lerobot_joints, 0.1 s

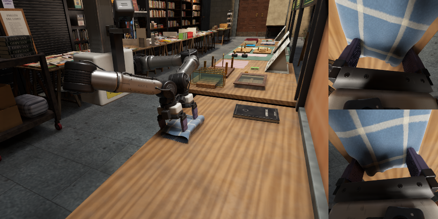R joints 112 35 -117 106 93 -66 -26, 546 -159 36, 21 2 -98, 98 6 21, 94. L joints 99 11 -100 92 87 -81 -5, 538 -32 37, 21 1 -98, -98 -6 -21, 92. Torso joints 155. Camera 949 -854 472, -50 77 -40, 85 53 -3
{"right_j1.pos": 111.8, "right_j2.pos": 35.5, "right_j3.pos": -117.3, "right_j4.pos": 105.6, "right_j5.pos": 92.6, "right_j6.pos": -66.0, "right_j7.pos": -25.9, "right_grip.pos": 100, "left_j1.pos": 99.3, "left_j2.pos": 11.2, "left_j3.pos": -99.9, "left_j4.pos": 91.7, "left_j5.pos": 86.8, "left_j6.pos": -80.5, "left_j7.pos": -5.3, "left_grip.pos": 98, "t1.pos": 154.6}

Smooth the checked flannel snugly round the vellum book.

{"right_j1.pos": 111.4, "right_j2.pos": 35.1, "right_j3.pos": -117.2, "right_j4.pos": 104.7, "right_j5.pos": 93.1, "right_j6.pos": -66.1, "right_j7.pos": -26.6, "right_grip.pos": 100, "left_j1.pos": 99.0, "left_j2.pos": 11.1, "left_j3.pos": -99.8, "left_j4.pos": 90.8, "left_j5.pos": 87.1, "left_j6.pos": -80.6, "left_j7.pos": -6.2, "left_grip.pos": 98, "t1.pos": 154.3}
